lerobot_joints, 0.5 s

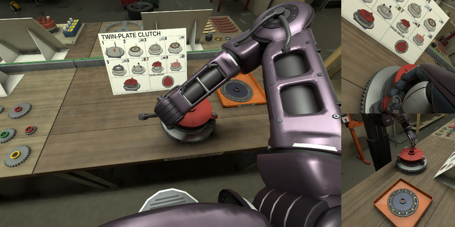R joints 107 23 -127 133 50 -80 134, 416 -59 977, -1 1 -100, 96 -26 -1, 9, tips 12 28 104, 20 48 104, 5 52 105, -9 36 47, -18 35 42. Torso joints 720. Base. Head -10 55. Camera 122 -15 1430, 56 -10 -82, -17 -98 0
{"j1.pos": 106.8, "j2.pos": 23.5, "j3.pos": -126.8, "j4.pos": 132.5, "j5.pos": 50.1, "j6.pos": -80.3, "j7.pos": 133.7, "grip.pos": 11, "thumb_x.pos": 11.7, "thumb_y.pos": 27.9, "thumb_z.pos": 104.2, "index_x.pos": 19.9, "index_y.pos": 47.9, "index_z.pos": 104.0, "middle_x.pos": 4.5, "middle_y.pos": 51.6, "middle_z.pos": 104.9, "ring_x.pos": -8.7, "ring_y.pos": 36.0, "ring_z.pos": 47.1, "little_x.pos": -18.4, "little_y.pos": 35.3, "little_z.pos": 42.3, "t1.pos": 720.0, "forward.pos": 0.0, "left.pos": 0.0, "turn_left.pos": 0.0, "pan.pos": -10.0, "tilt.pos": 55.0}

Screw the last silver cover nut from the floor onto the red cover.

{"j1.pos": 112.1, "j2.pos": 11.9, "j3.pos": -131.1, "j4.pos": 125.8, "j5.pos": 67.8, "j6.pos": -80.8, "j7.pos": 154.1, "grip.pos": 0, "thumb_x.pos": 12.6, "thumb_y.pos": 38.0, "thumb_z.pos": 100.2, "index_x.pos": 19.4, "index_y.pos": 45.8, "index_z.pos": 103.2, "middle_x.pos": 4.4, "middle_y.pos": 42.0, "middle_z.pos": 101.0, "ring_x.pos": -9.0, "ring_y.pos": 35.4, "ring_z.pos": 47.0, "little_x.pos": -18.0, "little_y.pos": 35.4, "little_z.pos": 42.2, "t1.pos": 719.2, "forward.pos": 0.0, "left.pos": 0.1, "turn_left.pos": 0.0, "pan.pos": -10.0, "tilt.pos": 55.0}
